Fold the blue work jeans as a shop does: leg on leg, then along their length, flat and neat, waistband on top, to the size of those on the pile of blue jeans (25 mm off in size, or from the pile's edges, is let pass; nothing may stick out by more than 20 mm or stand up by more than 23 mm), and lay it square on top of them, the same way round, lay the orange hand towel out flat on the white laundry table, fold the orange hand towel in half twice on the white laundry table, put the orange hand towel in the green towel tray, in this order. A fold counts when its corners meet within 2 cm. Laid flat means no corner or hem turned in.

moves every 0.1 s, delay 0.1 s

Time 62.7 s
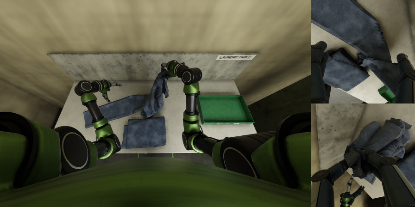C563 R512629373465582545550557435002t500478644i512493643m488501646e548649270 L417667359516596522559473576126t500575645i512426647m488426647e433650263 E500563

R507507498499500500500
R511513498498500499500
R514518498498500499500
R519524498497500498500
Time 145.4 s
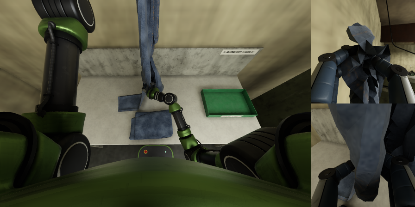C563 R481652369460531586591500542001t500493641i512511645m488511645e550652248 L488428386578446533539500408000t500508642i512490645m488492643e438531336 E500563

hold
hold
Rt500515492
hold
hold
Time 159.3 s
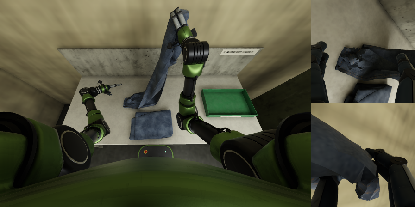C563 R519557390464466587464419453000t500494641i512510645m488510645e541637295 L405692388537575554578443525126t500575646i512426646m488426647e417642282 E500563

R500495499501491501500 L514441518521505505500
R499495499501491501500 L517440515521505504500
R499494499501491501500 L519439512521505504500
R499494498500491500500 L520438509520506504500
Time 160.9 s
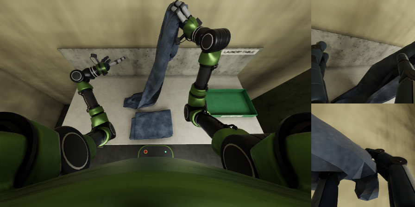C563 R516552390433465565486419443000t500494641i512510645m488510645e551632303 L431615393547514587585466459126t500575646i512426646m488426647e425645279 E500563

R500494499500492500500 L528447473519507502500
R499494499500492500500 L528449470519507502500
R499495498500492500500 L529450466519507502500
R499495498500492500500 L529452464519507502500
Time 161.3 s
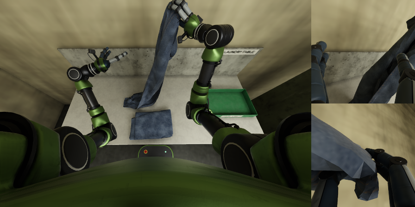C563 R515550391427466559491419442000t500494641i512510645m488510645e553630306 L440597386553497585582478447126t500575646i512426646m488426647e426645278 E500563

R499494498501492501500 L529454464519507502500
R499495498501492501500 L527459466517506502500
R499496499500493500500 L522466469514505502500
R499496499500495500500 L517474475511504501500
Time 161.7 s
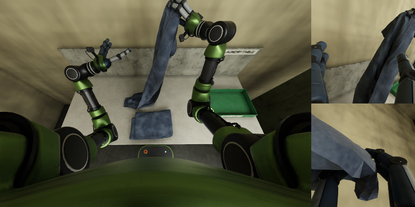C563 R514549391422465552497419441000t500494641i512510645m488510645e555628308 L449582375559482578578492439126t500575646i512426646m488426647e428646277 E500563

R499497499500496500500 L514482481509504500500
R499497498 L509489488
hold
hold
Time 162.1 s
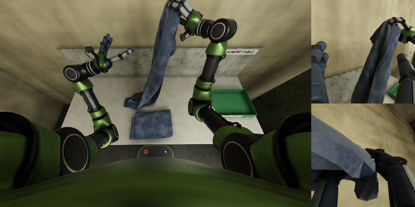C563 R514549391419465548500419441000t500494641i512510645m488510645e556627309 L454574368563474573576499435126t500575646i512426646m488426647e429646277 E500563

hold
hold
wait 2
R501498497 L500500497
hold
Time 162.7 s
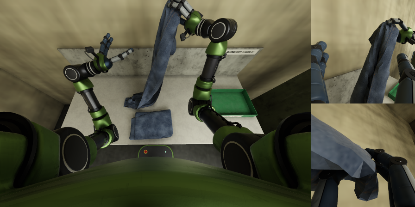C563 R514549391419465548500419441000t500494641i512510645m488510645e556626309 L455574368563473573576499434126t500575646i512426646m488426647e429646277 E500563

hold
L500499498
hold
hold
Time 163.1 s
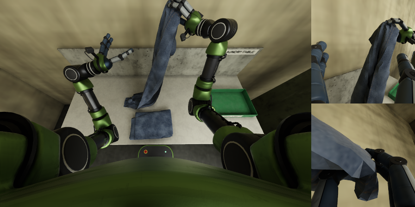C563 R514549390419465548500419441000t500494641i512510645m488510645e556627309 L454574367563473573576499434126t500575646i512426646m488426647e429646276 E500563

hold
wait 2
L499498500503499501500t500497500i500504500m500503500
R500498497500498500500 L498496503505498502500t500488500i500512500m500512500
R499498496500497500500 L496493507509497502500i500512500
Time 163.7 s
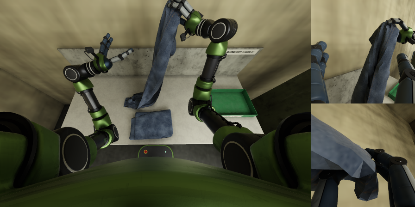C563 R514549390419465548500419441000t500494641i512510645m488510645e556627309 L454574368563473573576500435126t500574646i512427646m488427647e429646277 E500563

R499497495500495500500 L495491510512496503500t500489500i500512500m500510500
R499497494500494500500 L494488513517494503500t500490499i500512500m500510499
R500498493500492500500 L493485514520493504500t500489500i500512500m500511500
R500498492500492501500 L492484515522492505500t500489500i500510500m500511500
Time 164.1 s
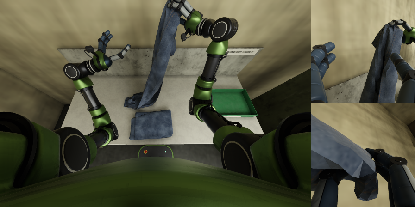C563 R514549389417466544502419442000t500494641i512509645m488510645e557626310 L453571371561466572578510438102t500560646i512442647m488440647e428645279 E500563

R501498492501491501500 L492484515523492505500t500496500i500505500m500505500
R501498492501491500500 L493484514523492506500t500496500i500503500m500504500
R501498493500491500500 L493485512523492506500i500503500
R500498493500491500500 L494485511522492506500t500492500i500506500m500506500
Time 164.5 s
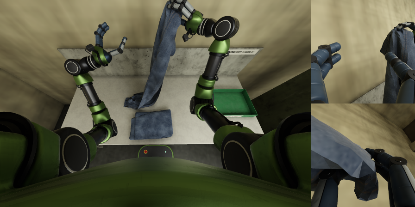C563 R514549387414465536508419442000t500494641i512509645m488510645e558625310 L450566376557451566582528450084t500551646i512451647m488450647e427643284 E500563

R499498493500491500500 L495486510522493506500t500499500i500502500m500501500
R499498492500491500500 L497486509522493507500i500499500
R499498492500491500500 L497487508523493507500
R500498492500492500500 L498489507522493507500
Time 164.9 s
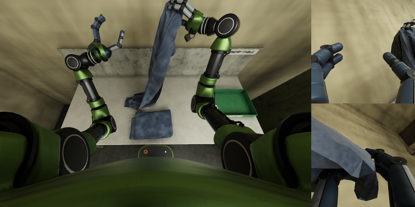C563 R513549385410465527514419443000t500494641i512509645m488510645e560624312 L448561380556439557583545467077t500548646i512454647m488453647e425641288 E500563

R500498492500492500500 L499489506522493507500
R500498492500492500500 L500491506522493508500
R499498493500491500500 L500491506522493508500
R499498493501491500500 L501492505522493508500
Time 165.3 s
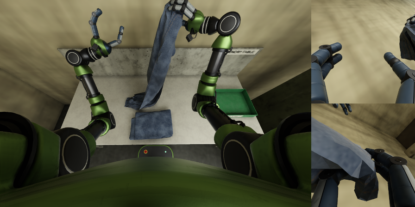C563 R513549383408466519519419445000t500494641i512509645m488510645e561622313 L447557382557431544581557486080t500549646i512453647m488452647e424638293 E500563

R499499493500491500500 L501493505522493508500
R499499492500491501500 L502495505522493509500
R498498492500491501500 L503495504522493509500
R499498492500491500500 L504496503522494509500
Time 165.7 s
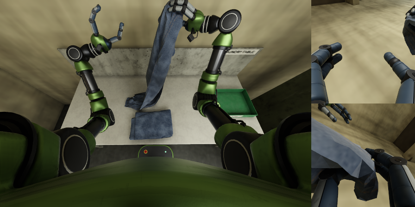C563 R513549381407465510524419447000t500494641i512509645m488510645e561621314 L448555384560427531575565508080t500549646i512453647m488452647e424635297 E500563

R499497492500491500500 L505497503522494509500
R500498492500492500500 L505498503522494510500
R500498492500492500500 L506500504522494510500
R500498492500492500500 L507501504522494510500
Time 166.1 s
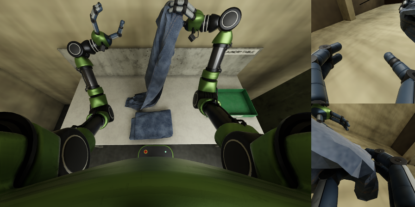C563 R512549379406465501530419450000t500494641i512509645m488510645e562619315 L449554385566427517567568530080t500549646i512453647m488452647e423632301 E500563

R500498492500491500500 L507502504521494510500
R499498492501491500500 L507502504521494511500
R499498492500491500500 L507503505521495511500
R499498493500491500500 L507505505522495511500
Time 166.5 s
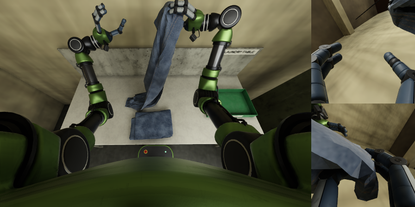C563 R512549377407465492534419453000t500494641i512509645m488510645e562617317 L452555387574432504557565550080t500549646i512453647m488452647e422629305 E500563

R499498493500491500500 L507506506522495511500
R499498493500492500500 L507507506521495511500
R499498492500492500500 L507507507521495512500
R499498492500492500500 L507509507521496512500
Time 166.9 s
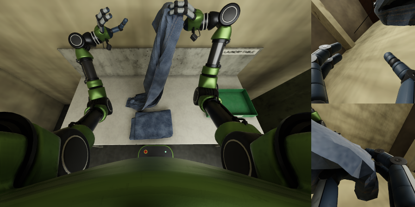C563 R512549375408465483539419456000t500494641i512509645m488510645e562615318 L454557388581442492546556568080t500549646i512453647m488452647e422625309 E500563

R499498493500491500500 L507509507521496512500
R499498493500491501500 L507511507521496512500
R499498493500491500500 L507511508521496512500
R499499492500492500500 L507512509521496513500
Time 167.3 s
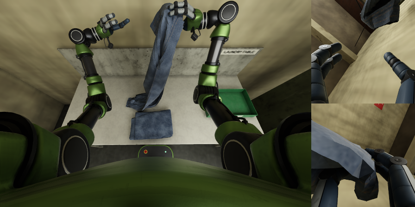C563 R511549373410465474543419460000t500494641i512509645m488510645e561613320 L457561391589456484536544582080t500549646i512453647m488452647e421621313 E500563

R499498491500492500500 L507512510520496513500
R499499492500493500500 L505511509518497512500
R500498493500493500500 L504510508516497510500
R500498494500495500500 L503507506513498508500
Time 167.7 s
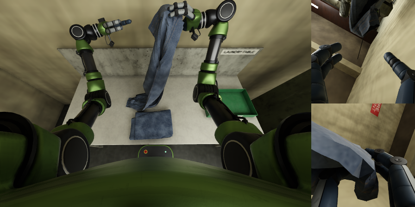C563 R511549371412465466546419464000t500494641i512509645m488510645e560612321 L459565394594473480528528592080t500549646i512453647m488452647e421618316 E500563

R500498495500496500500 L502506504510498506500
L501503502
hold
hold
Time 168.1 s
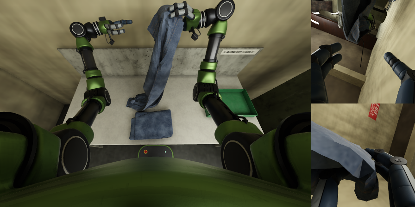C563 R511549370414465462548419466000t500494641i512509645m488510645e560611322 L460568396596483479524518595080t500549646i512453647m488452647e421616317 E500563

hold
hold
hold
hold
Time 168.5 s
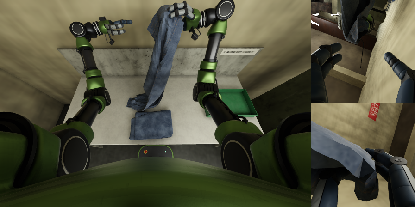C563 R511549370414465462548419466000t500494641i512509645m488510645e560611322 L460569397596484479524517596080t500549646i512453647m488452647e421616318 E500563

hold
L503499497t500496500i500505500m500505500
L507499495501499500500
L511499493t500496500i500505500
L515500492502498500500t500496500i500505500m500505500
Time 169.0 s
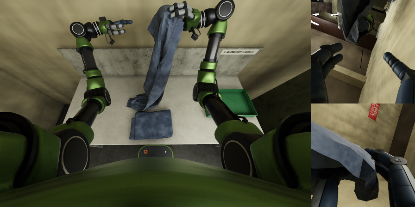C563 R511549370414465462548419466000t500494641i512509645m488510645e560611322 L460569396596484479524517596074t500547646i512456647m488455647e422616317 E500563

L519500490503498500500t500496500i500504500m500505500
L523501489503497500500t500496500
L525499489504497499500i500502500m500502500
L526500490503497499500t500492499i500506499m500505499
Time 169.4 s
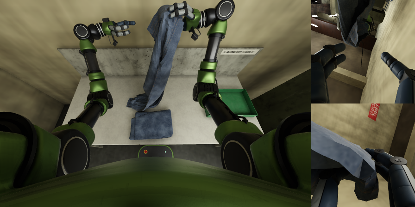C563 R511549370414465462548419466000t500494641i512509645m488510645e560611322 L466569394597484481521515597065t500542646i512460647m488460647e425620315 E500563

L527499490504497499500t500498500i500502500m500502500
L526499490504497499500i500499500m500499500
L525499490m500498500
L525498491502498499500t500502500i500498500
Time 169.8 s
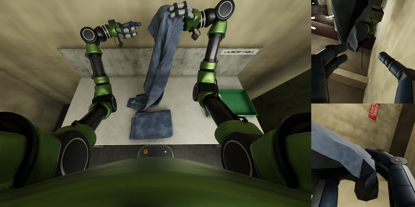C563 R511549370414465462548419466000t500494641i512509645m488510645e560611322 L474569391597484484518511598059t500538646i512463646m488462647e429624312 E500563

L525497492
L526496493
L526497494
L527496494
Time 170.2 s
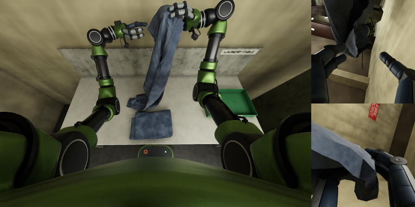C563 R511549370414465462548419466000t500494641i512509645m488510645e560611322 L482569389598483485516509598062t500540646i512461646m488461646e433626310 E500563

L524496494
L521497493
L516497494
L512497495
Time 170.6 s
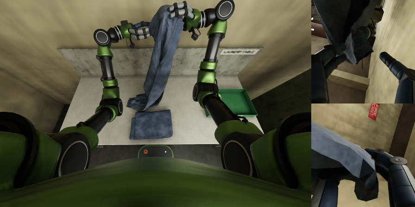C563 R511549370414465462548419466000t500494641i512509645m488510645e560611322 L490568388598483485516509598062t500540646i512461646m488461646e437627309 E500563

hold
hold
hold
hold
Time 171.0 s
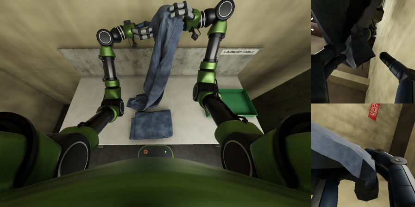C563 R511549370414465462548419466000t500494641i512509645m488510645e560611322 L493567387598483485516509598062t500540646i512461646m488461646e438627309 E500563

L503499498
L506498497t500496500i500504500m500504500
L508498497t500495500i500505500m500505500
L509498497t500495500i500505500
Lt500495500i500505500m500505500
